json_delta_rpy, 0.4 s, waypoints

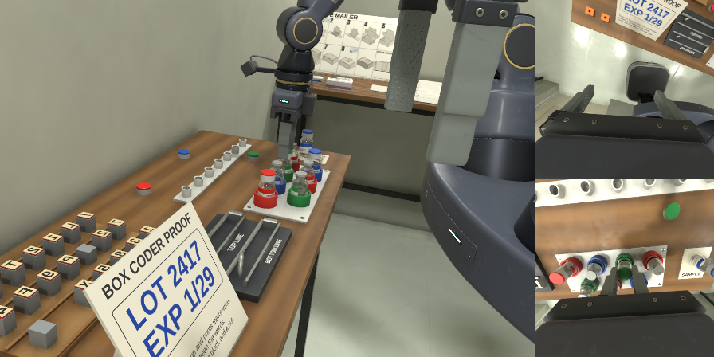R 400 -241 66, 0 0 -100, -23 -97 0, 24. L 329 292 282, 0 0 -100, 0 -100 0, 110. Camera 425 597 353, 0 -92 -38, -100 -4 9

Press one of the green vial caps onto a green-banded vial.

{"right": {"position": {"x": -0.1, "y": 0.0, "z": -0.2}, "rotation": {"roll": 0.1, "pitch": 0.5, "yaw": 0.0}, "grip": 0.32}, "left": {"position": {"x": 0.2, "y": 0.1, "z": -0.2}}}
